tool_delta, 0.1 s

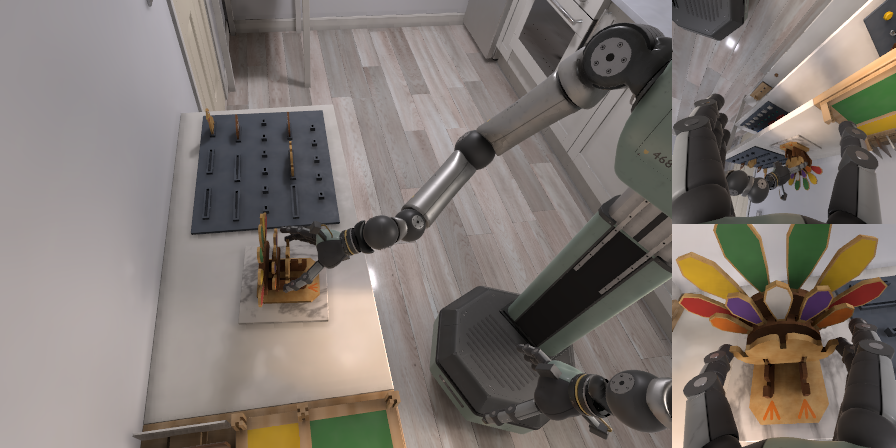R -76 842 492, -87 49 -5, -5 0 100, 116, tips 0 -68 145, 23 79 145, 0 65 147, -23 86 142. L 357 770 192, -31 91 30, -69 0 -72, 126, tips 0 76 145, 23 -74 147, 0 -74 147, -23 -74 147. Base. Camera 954, 3 81 58, 100 -4 0

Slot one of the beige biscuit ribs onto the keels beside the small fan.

R495500503500500500485t500514503i500501500m500477503r500499501 L500500500 B500500500
